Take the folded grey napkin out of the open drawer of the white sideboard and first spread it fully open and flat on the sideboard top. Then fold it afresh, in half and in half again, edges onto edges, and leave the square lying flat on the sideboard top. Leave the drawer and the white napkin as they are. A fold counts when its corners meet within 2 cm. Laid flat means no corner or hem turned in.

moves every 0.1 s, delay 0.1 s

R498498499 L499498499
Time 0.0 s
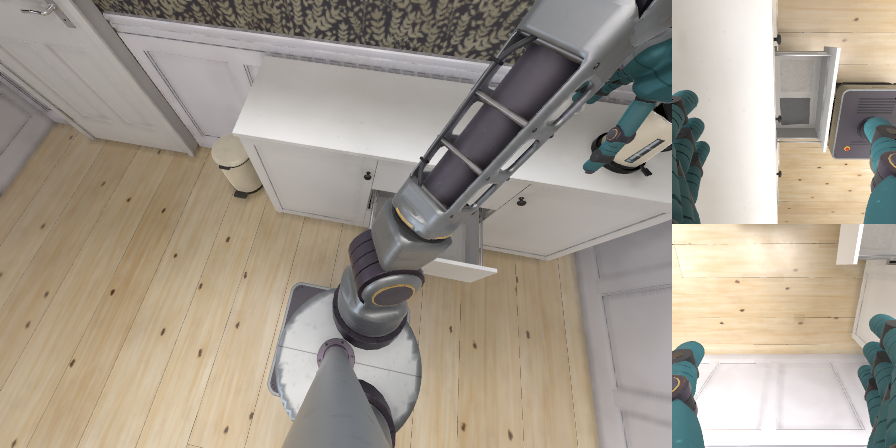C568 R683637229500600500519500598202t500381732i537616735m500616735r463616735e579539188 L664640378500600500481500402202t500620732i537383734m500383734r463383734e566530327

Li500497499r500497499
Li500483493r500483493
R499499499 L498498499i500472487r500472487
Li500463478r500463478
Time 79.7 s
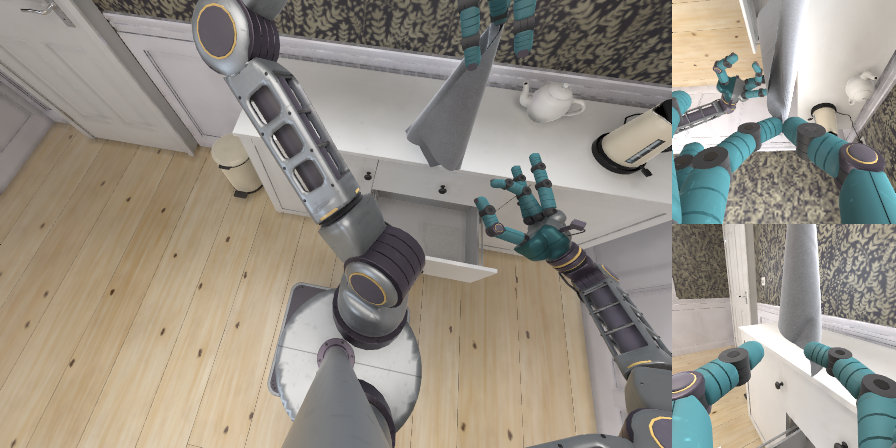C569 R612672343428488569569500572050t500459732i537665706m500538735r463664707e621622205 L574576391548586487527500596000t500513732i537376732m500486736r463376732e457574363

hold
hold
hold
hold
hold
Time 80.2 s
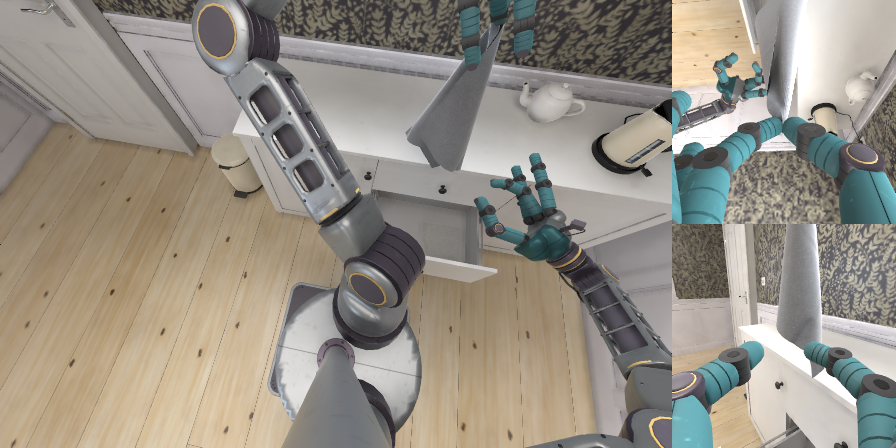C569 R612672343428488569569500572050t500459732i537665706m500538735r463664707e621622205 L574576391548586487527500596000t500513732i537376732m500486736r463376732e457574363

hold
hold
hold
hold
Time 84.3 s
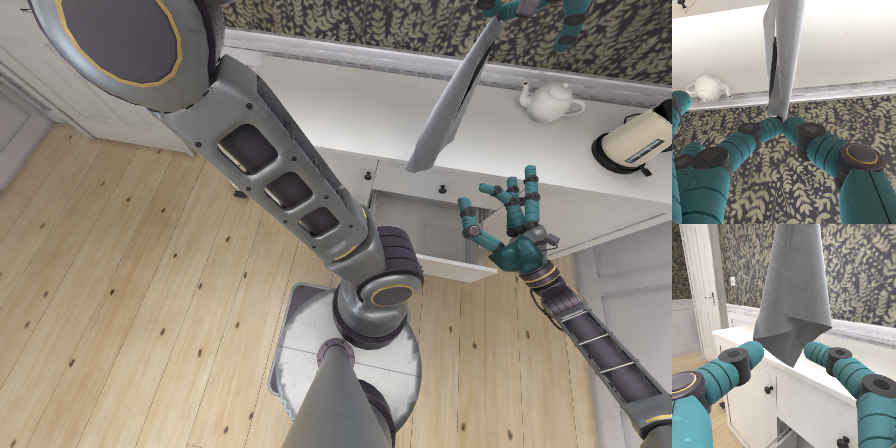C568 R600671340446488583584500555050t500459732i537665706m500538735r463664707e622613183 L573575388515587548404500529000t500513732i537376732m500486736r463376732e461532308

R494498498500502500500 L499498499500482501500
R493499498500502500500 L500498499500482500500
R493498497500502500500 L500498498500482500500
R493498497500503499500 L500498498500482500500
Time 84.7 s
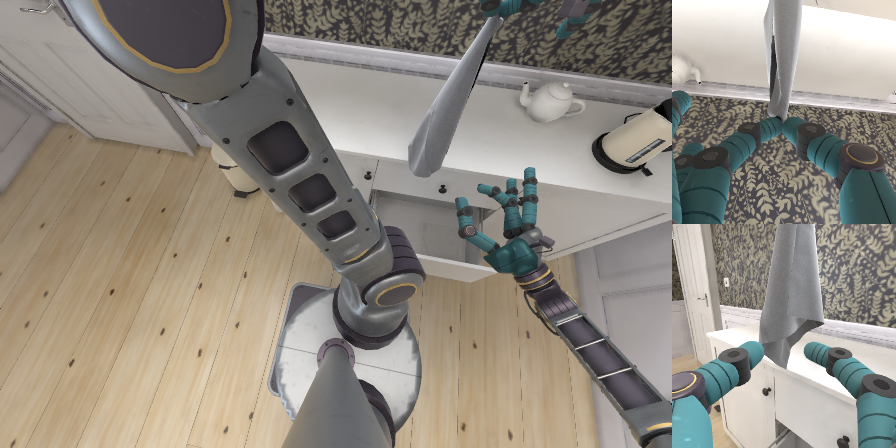C568 R598671339449487585586500552050t500459732i537665706m500538735r463664707e622612180 L573574388501587550400500502000t500513732i537376732m500486736r463376732e472525304

R493497497500503500500 L500498498500482500500
R494497498500502500500 L500498499500482501500
R494498497500502500500 L500498499500482501500
R494498498500503500500 L500498500500481500500
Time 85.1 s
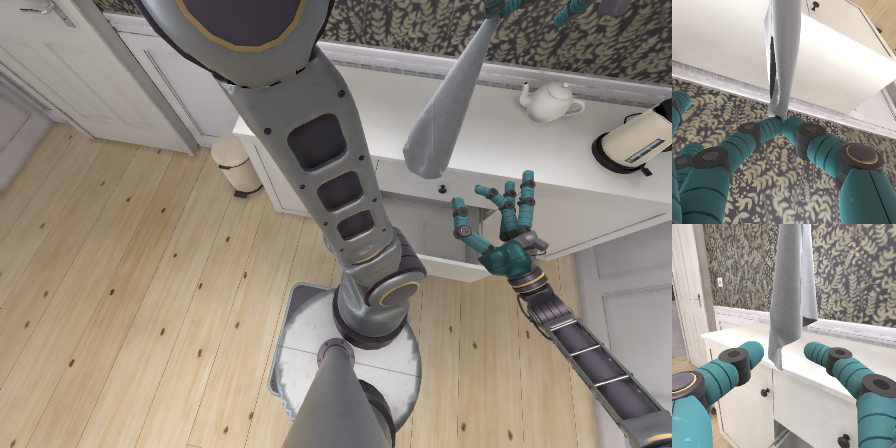C568 R596671338453487587588500548050t500459732i537665706m500538735r463664707e622612177 L573574388487587548404500474000t500513732i537376732m500486736r463376732e484520303

R493498497500503500500 L500498499500481500500
R493498497 L499498499500482500500
R494498497500502500500 L499498500501483501500
R494498498500502499500 L499498500500485501500
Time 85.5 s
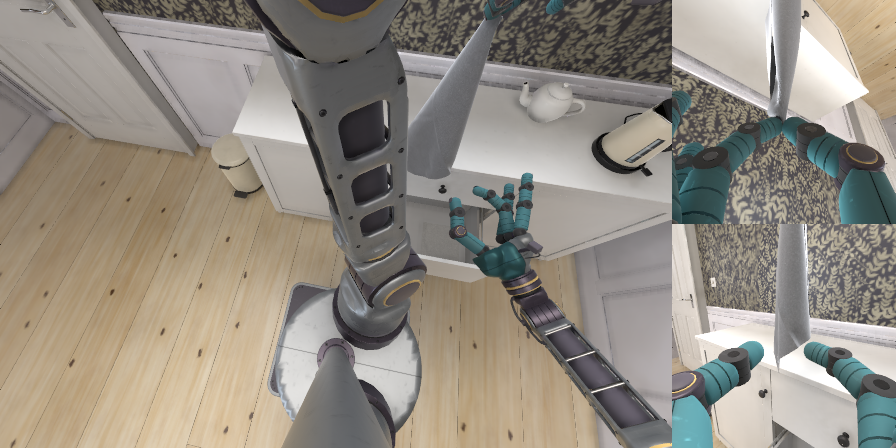C568 R594671338456487589590500544050t500459732i537665706m500538735r463664707e622613173 L573574388474587542415500447000t500513732i537376732m500486736r463376732e496517304

R495498498500502500500 L500498499500488500500
R497498498 L498498499500492500500
R497498498 L498498499500495500500
L498498499500497500500
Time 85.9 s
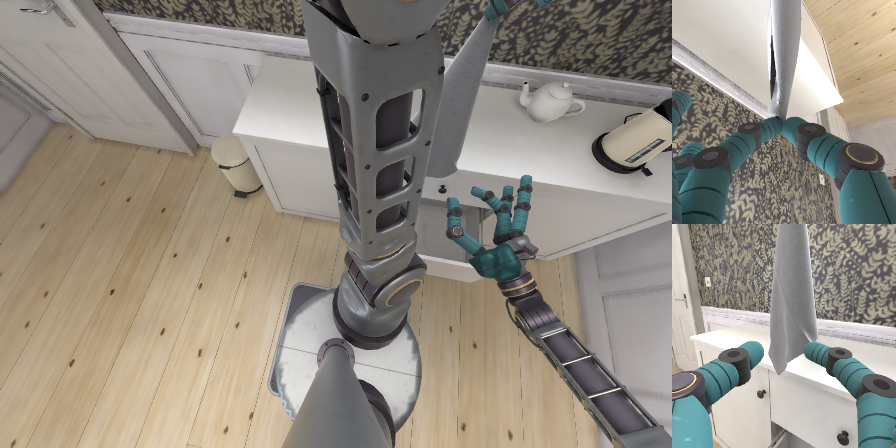C568 R592671337459488590591500541050t500459732i537665706m500538735r463664707e621614170 L573574388466587536427500432000t500513732i537376732m500486736r463376732e504516306

R498498499
hold
hold
hold
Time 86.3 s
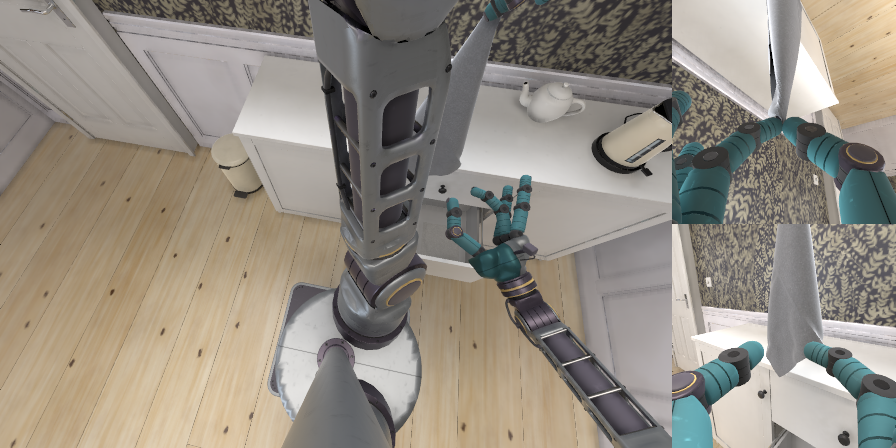C568 R592670337459488590591500541050t500459732i537665706m500538735r463664707e621614170 L573574388465587535428500430000t500513732i537376732m500486736r463376732e505516307

hold
hold
hold
hold
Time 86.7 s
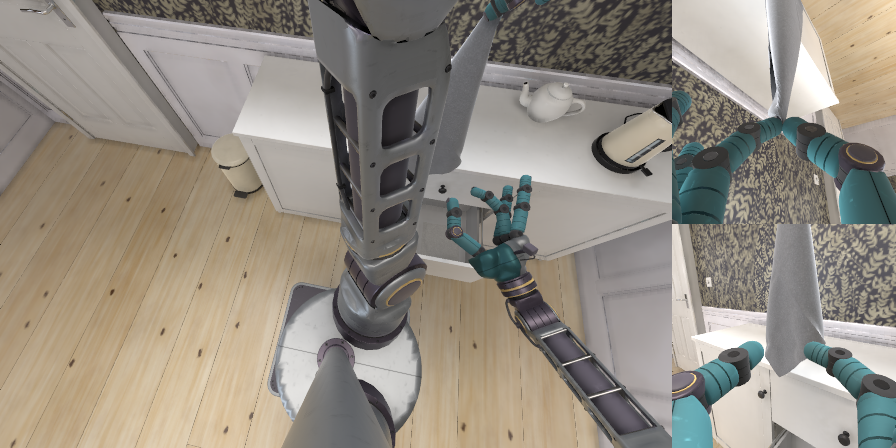C568 R592670337459488590591500541050t500459732i537665706m500538735r463664707e621614170 L573574388465587536428500430000t500513732i537376732m500486736r463376732e505516307

hold
hold
hold
hold
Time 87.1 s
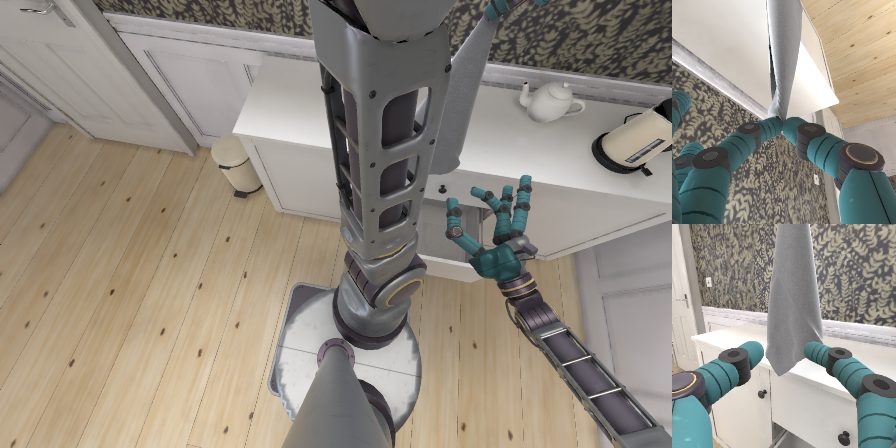C568 R592670337459487590591500541050t500459732i537665706m500538735r463664707e621614170 L573574388465587536428500430000t500513732i537376732m500486736r463376732e505516307

hold
hold
hold
hold
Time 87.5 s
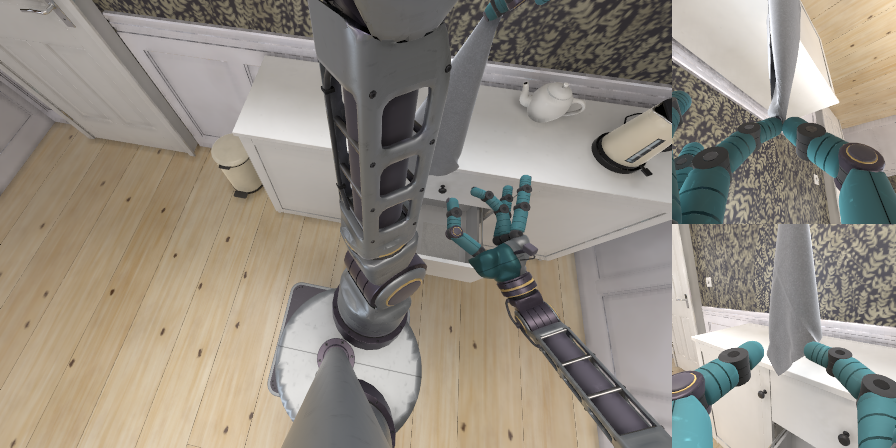C568 R592670337459487590591500541050t500459732i537665706m500538735r463664707e621614170 L573574388465587536428500430000t500513732i537376732m500486736r463376732e505516307

hold
hold
hold
hold
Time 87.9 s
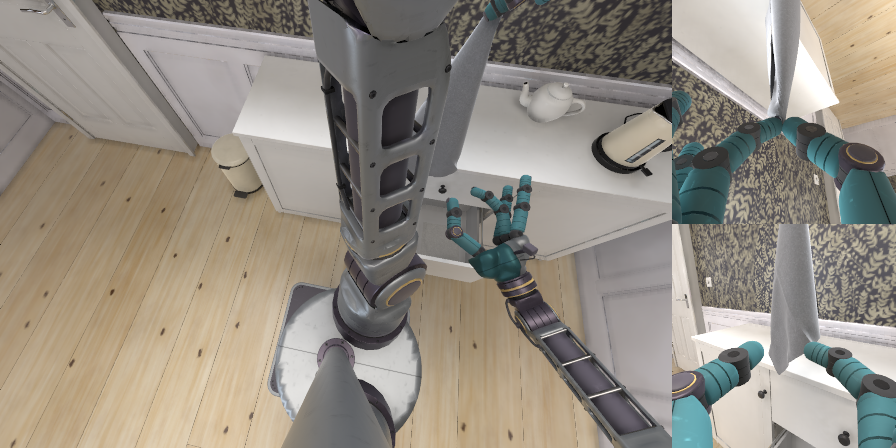C568 R592670337459487590591500541050t500459732i537665706m500538735r463664707e621614170 L573574388465587536428500430000t500513732i537376732m500486736r463376732e505516307

hold
hold
hold
hold
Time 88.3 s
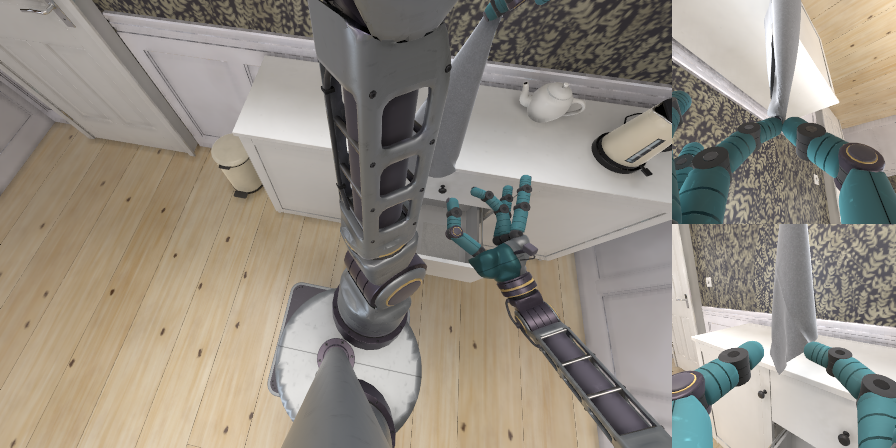C568 R592670337459487590591500541050t500459732i537665706m500538735r463664707e621614170 L573574388465587536428500430000t500513732i537376732m500486736r463376732e505516307

hold
hold
hold
hold
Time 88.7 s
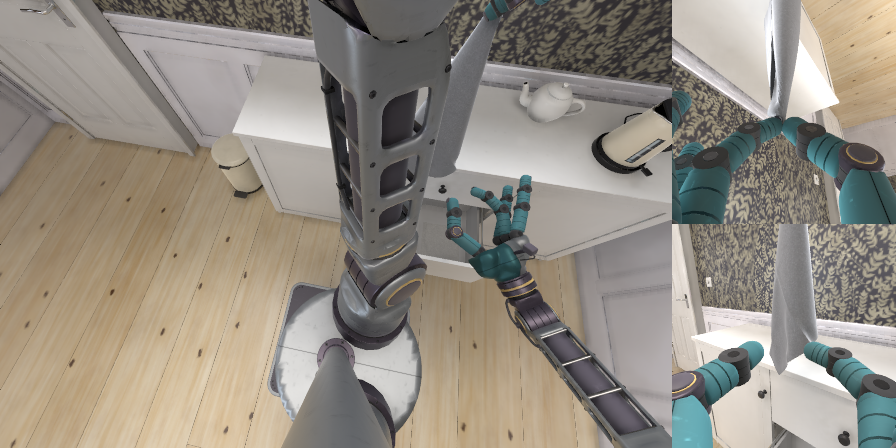C568 R592670337459487590591500541050t500459732i537665706m500538735r463664707e621614170 L573574388465587536428500430000t500513732i537376732m500486736r463376732e505516307

hold
hold
hold
hold
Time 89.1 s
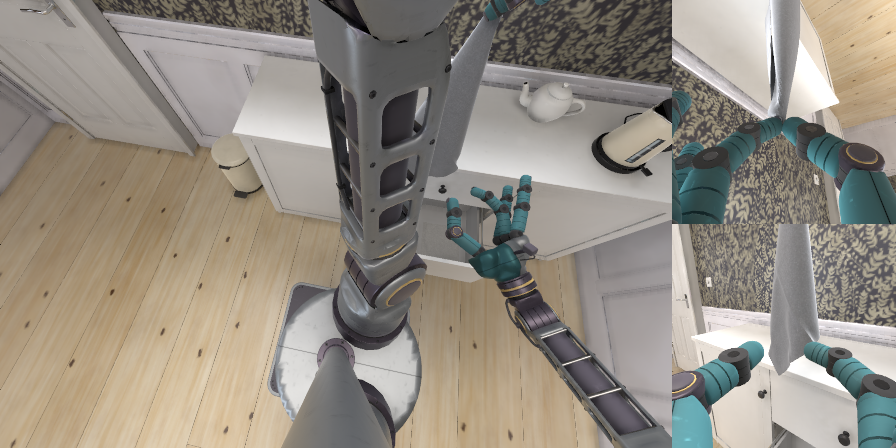C568 R592670337459487590591500541050t500459732i537665706m500538735r463664707e621614170 L573574388465587536428500430000t500513732i537376732m500486736r463376732e505516307

hold
hold
hold
R500498499 L498498498501503500500
R501498499500499500500 L497498497501507500500
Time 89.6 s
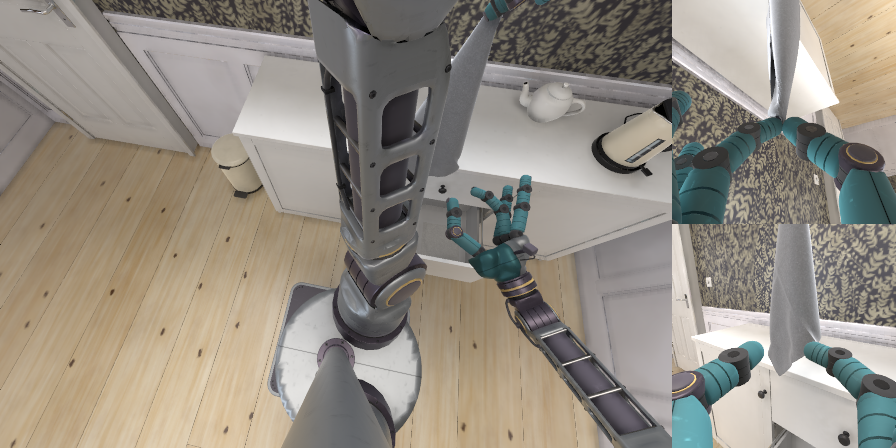C568 R592670337459487590591500541050t500459732i537665706m500538735r463664707e621614170 L573574388465587536428500430000t500513732i537376732m500486736r463376732e505516307

R502498499500497499500 L496498495500512500500
R502499499500496499500 L495498495500515499500
R503499499500497500500 L495498495500516499500
R502498499500497500500 L495498495500517499500
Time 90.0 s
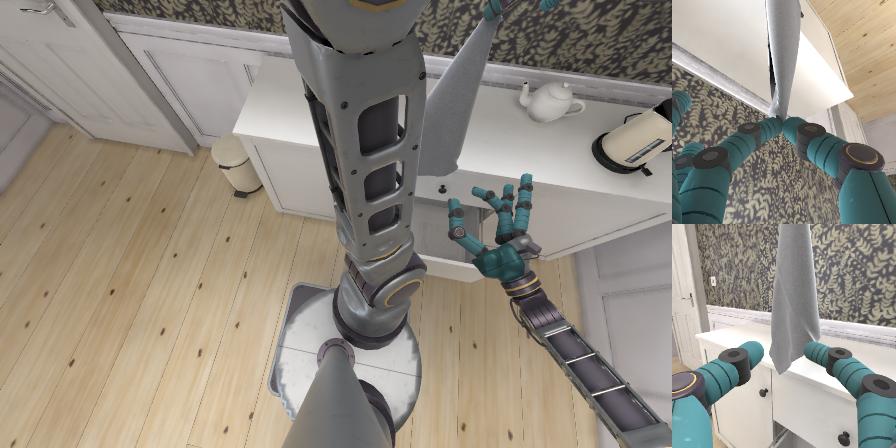C568 R593671337456488589589500545050t500459732i537665706m500538735r463664707e621612172 L572574387471586541418500443000t500513732i537376732m500486736r463376732e497517304

R503498499500497500500 L496497495500517500500
R503498499500496500500 L495497495500517500500
R503498499500496500500 L495498496499516500500
R502499499500497500500 L495498496499516499500
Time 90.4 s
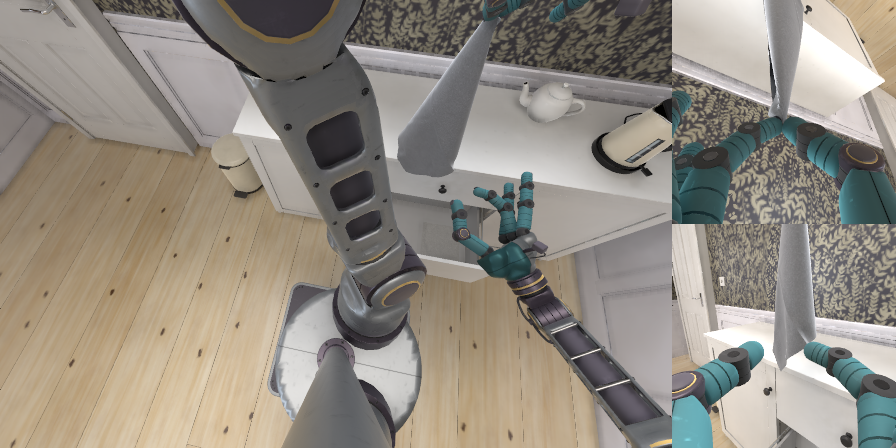C568 R595670337451488586587500549050t500459732i537665706m500538735r463664707e622611176 L572574386482586548406500466000t500513732i537376732m500486736r463376732e486519302

R503498499500497500500 L495498495500516499500
R503498499501497500500 L495497495500516499500
R504498499501497500500 L494498495500516500500
R503499499500497500500 L495498496500517500500
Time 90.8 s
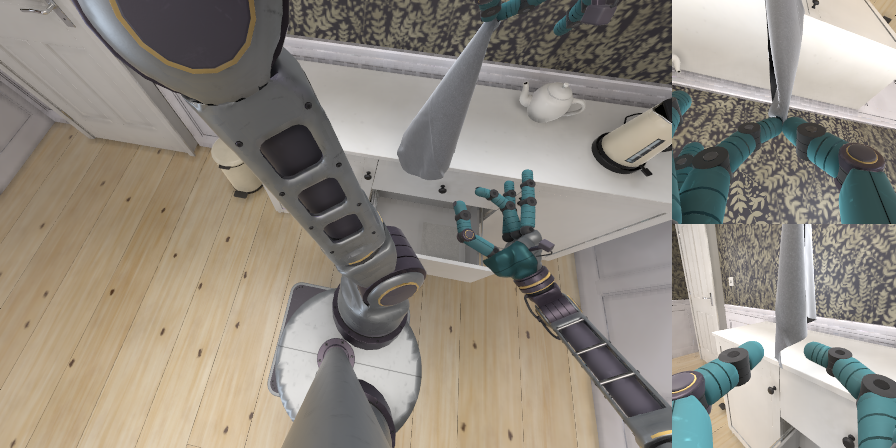C568 R596670336447488584584500554050t500459732i537665706m500538735r463664707e622611179 L571574384495586550400500490000t500513732i537376732m500486736r463376732e474524302

R503499499500496500500 L495498496500516499500
R503498499500496500500 L495498497499516499500
R503498499500497500500 L495498496499516500500
R503498500500497499500 L495498496500516500500
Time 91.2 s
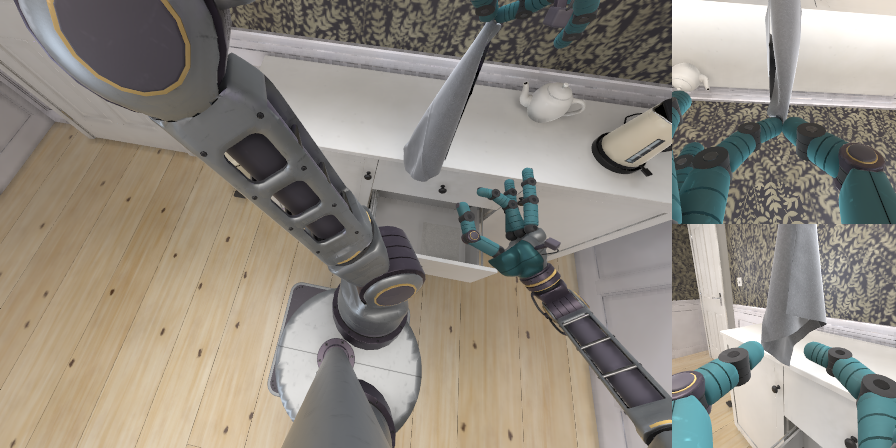C568 R598671336442488580581500559050t500459732i537665706m500538735r463664707e622611183 L570574383508587549401500516000t500513732i537376732m500486736r463376732e462530304

R503498499501497500500 L495498496500516500500
R503499499501497500500 L495498497500516499500
R503499499500497500500 L495498497500516499500
R503498499500497500500 L495498496500516500500e483519521
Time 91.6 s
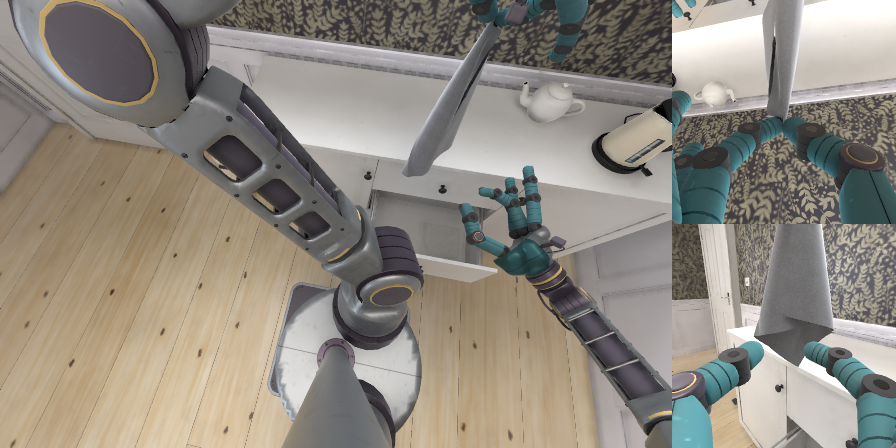C568 R600671336438488577578500562050t500459732i537665706m500538735r463664707e622612187 L569574382520587546408500540000t500513732i537376732m500486736r463376732e453538309

R503498499500496500500 L495498497500516500500e485519522
R503499499500496500500 L495498497499516500500
R503498499501497500500 L495498497499516500500
R502498499501497500500 L495498497500516500500
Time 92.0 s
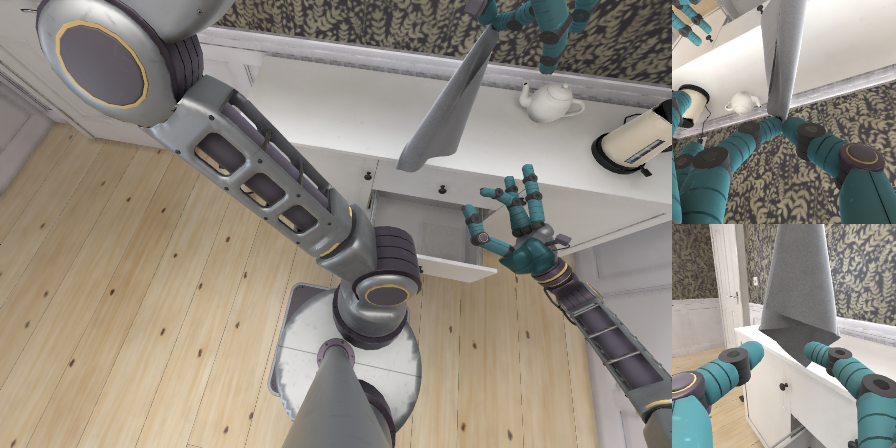C568 R602671335434488574574500567050t500459732i537665706m500538735r463664707e622613191 L568574380531587539422500562000t500513732i537376732m500486736r463376732e445547317

R502498499500497500500 L496498497500516500500
R503498499500497500500 L496498497500516500500
R503498499500497500500 L496498498500513500500
R502498499 L497498498500510500500
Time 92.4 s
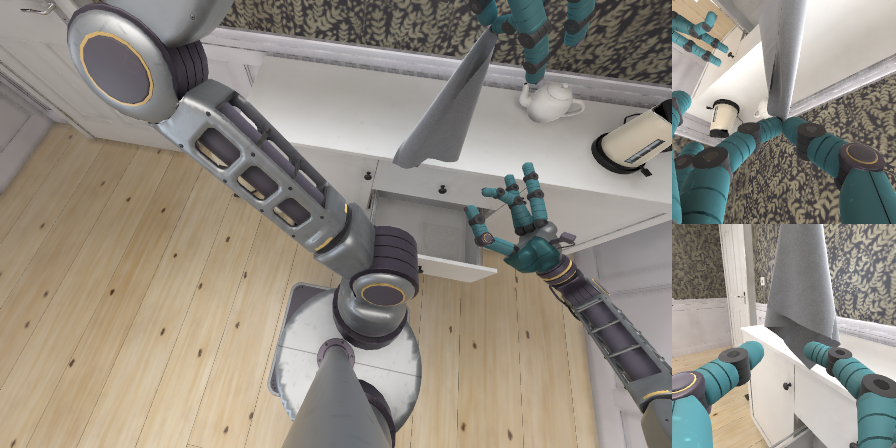C568 R603671335430488571571500570050t500459732i537665706m500538735r463664707e622614194 L567574379540587530440500580000t500513732i537376732m500486736r463376732e441556326

R501498499501499500500 L498498498500507500500
R499499499501499500500 L498498498500505500500
hold
R499498500
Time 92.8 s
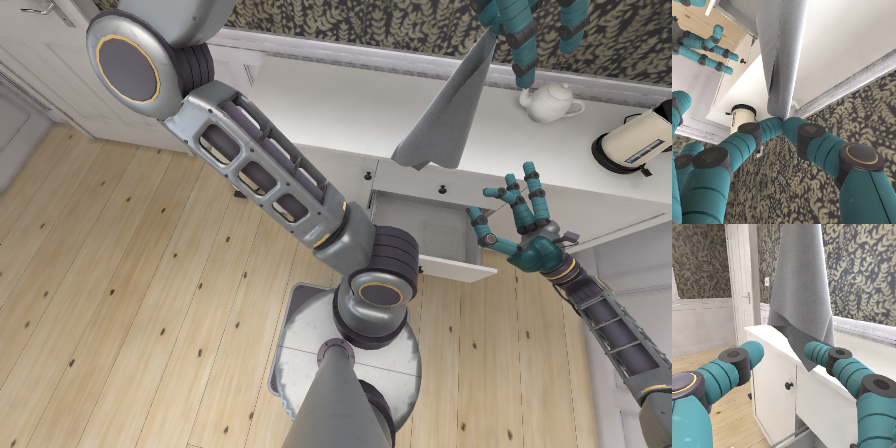C568 R604671335428488569569500572050t500459732i537665706m500538735r463664707e622616196 L567574379544586525450500587000t500513732i537376732m500486736r463376732e440560331

L498498498
hold
hold
hold
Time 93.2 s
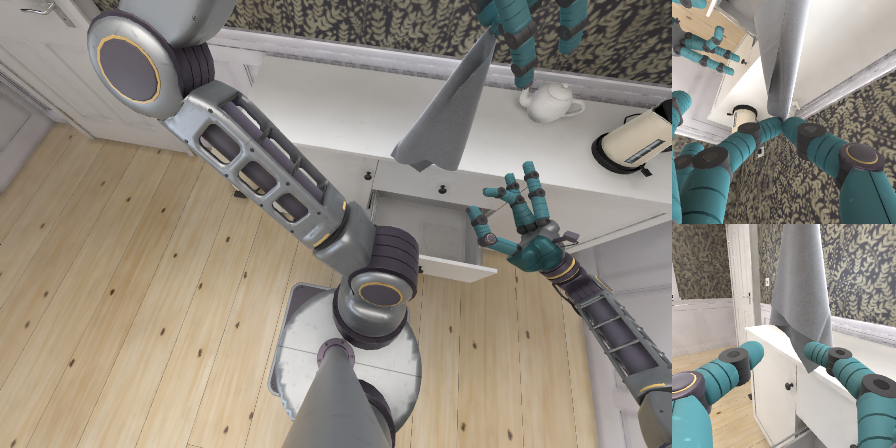C568 R604671335428488569569500572050t500459732i537665706m500538735r463664707e622616196 L567574379544587525450500587000t500513732i537376732m500486736r463376732e440560331

hold
hold
hold
L498498499500501500500
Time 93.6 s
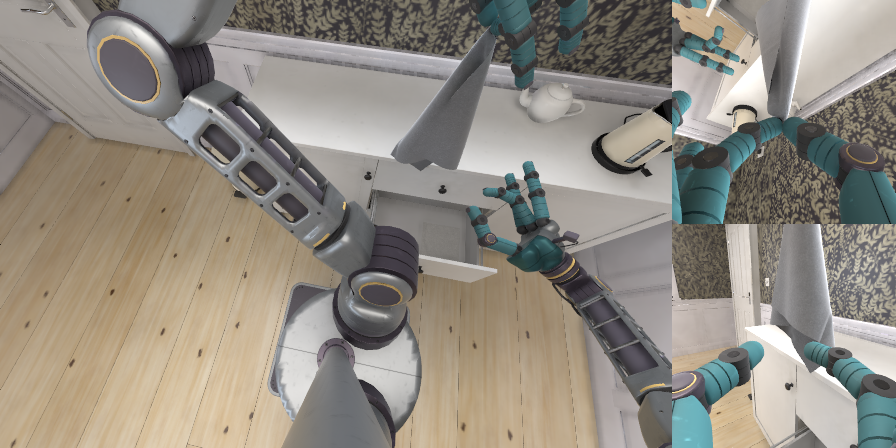C568 R604671335428488569569500572050t500459732i537665706m500538735r463664707e622616196 L567574379544587525450500587000t500513732i537376732m500486736r463376732e440560331

hold
hold
hold
hold
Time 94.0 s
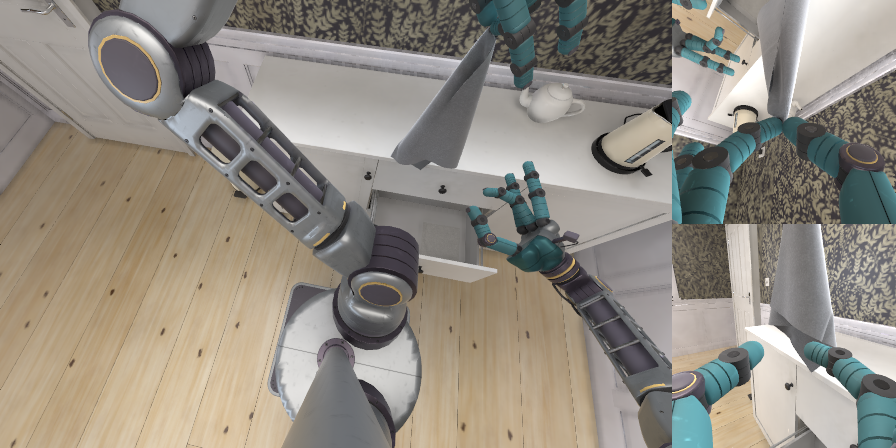C568 R604671335428488569569500572050t500459732i537665706m500538735r463664707e622616196 L567574379544587524451500587000t500513732i537376732m500486736r463376732e440560331

hold
hold
hold
hold
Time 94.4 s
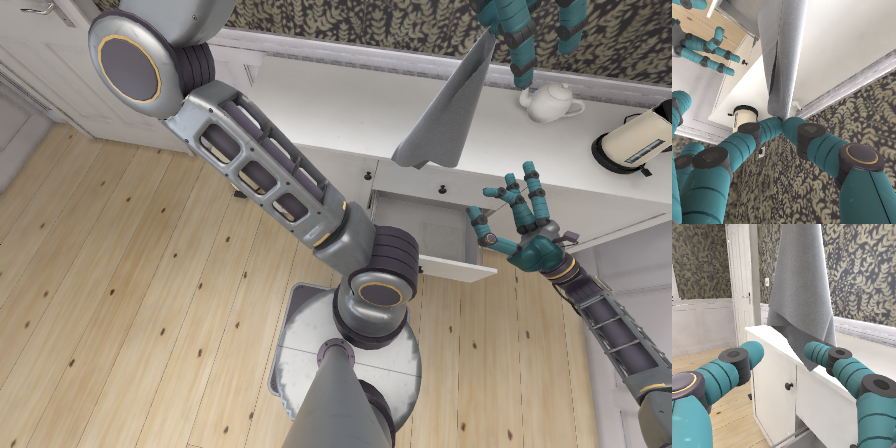C568 R604671335428488569569500572050t500459732i537665706m500538735r463664707e622616196 L567574379544587524451500587000t500513732i537376732m500486736r463376732e440560331

hold
hold
hold
hold
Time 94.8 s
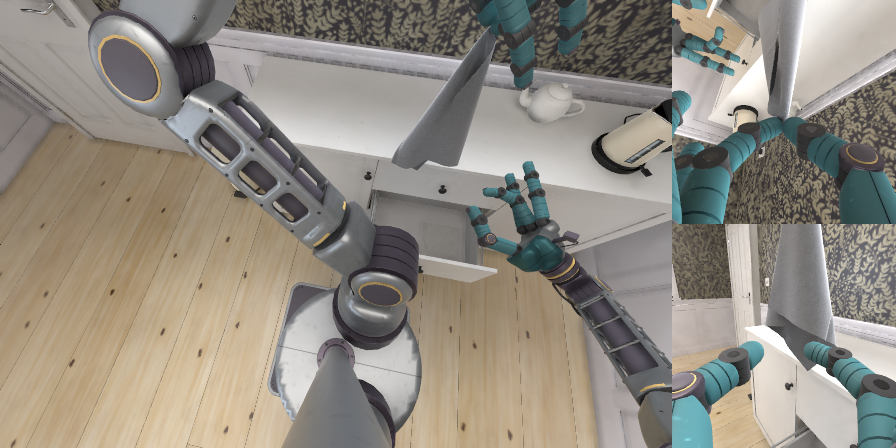C568 R604671335428488569569500572050t500459732i537665706m500538735r463664707e622616196 L567574379544587524451500587000t500513732i537376732m500486736r463376732e440560331

hold
hold
hold
hold
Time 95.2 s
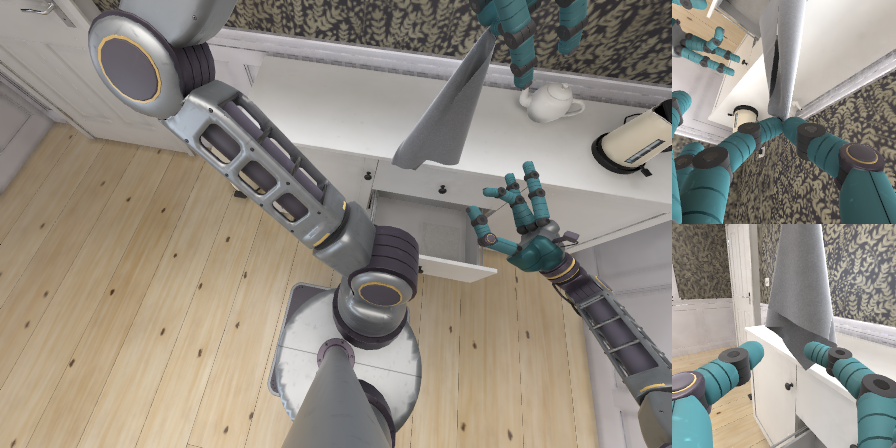C568 R604671335428488569569500572050t500459732i537665706m500538735r463664707e622616196 L567574379544587524451500587000t500513732i537376732m500486736r463376732e440560331

hold
hold
hold
hold
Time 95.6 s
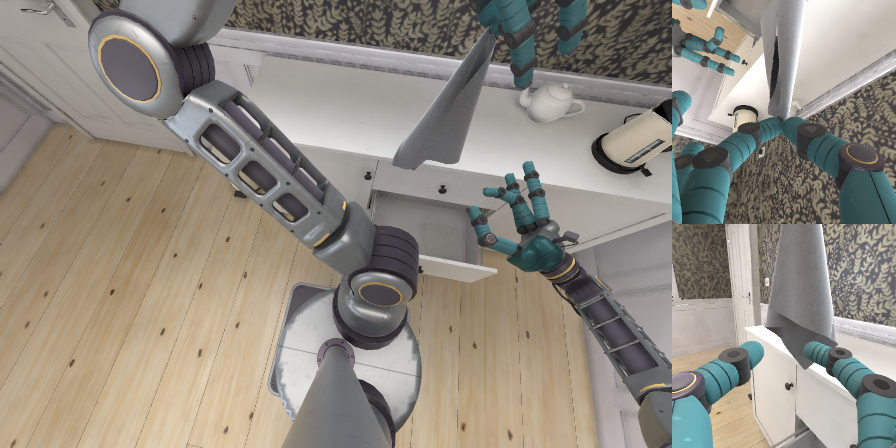C568 R604671335428488569569500572050t500459732i537665706m500538735r463664707e622616196 L567574379544587524451500587000t500513732i537376732m500486736r463376732e440560331

hold
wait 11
R499493498500502500500t500504500m500496500 L500498499500497500500
R499486498500504500500t500502499i500499501m500496499 L501498499500493500500
R498479496500506500500t500506499i500494505m500491498r500494505 L503496497501488500500
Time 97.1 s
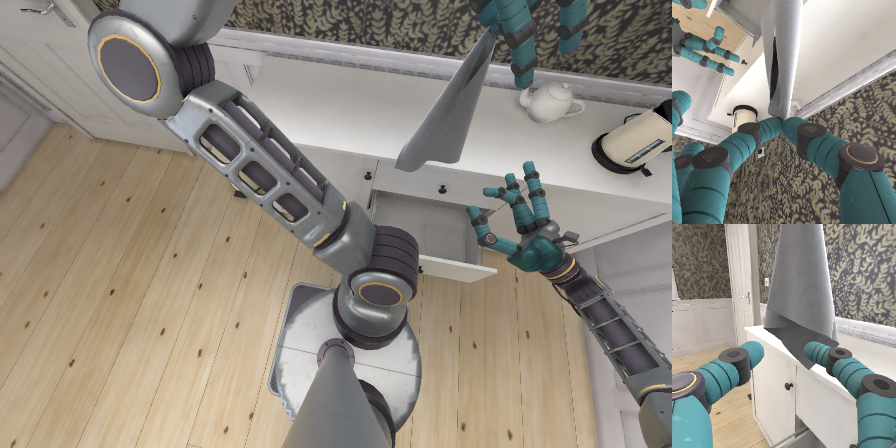C569 R604670335429488569570500571049t500460732i537665706m500537735r463664707e622615195 L567574379543587525450501586000t500513732i537376732m500486736r463376732e440560330

R498475495500507500500t500501500i500499500m500499500r500500499 L503496498501486500500
R499473495500508500500t500504499i500498502m500494498r500498502 L504496498500485500500
R499473496500509500500t500501501i500504497m500501501r500504497 L504496500500485500500
R498472496501508500500t500502500i500501500m500497500r500501500e494477478 L504496500500485500500
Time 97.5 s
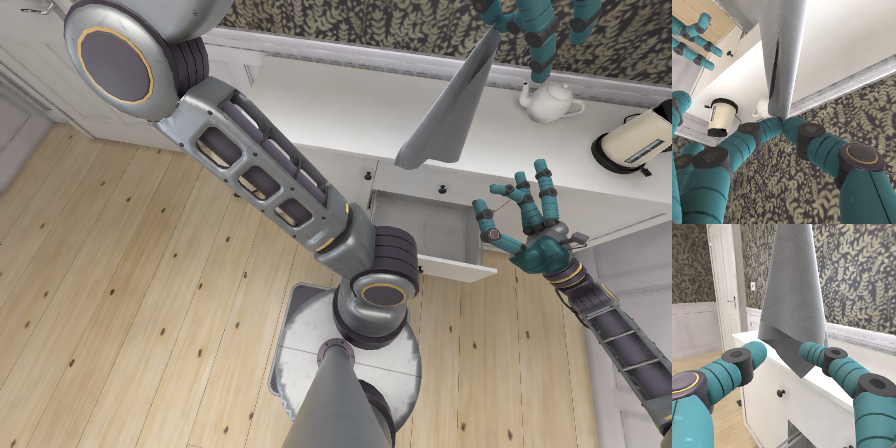C568 R604661334437487576577500564040t500464731i537662708m500532734r463662708e621607186 L569573379537587533433500575000t500513732i537376732m500486736r463376732e443552323

R498472496501508500500t500506499i500495504m500492498r500494505 L504496499501485500500
R498473498501508500500t500500501i500501499m500502500r500500499 L505496499501485499500
R497474499501508500500m500504501r500502498 L506496498500485499500
R495475501500508500500t500497501 L505496499500485500500
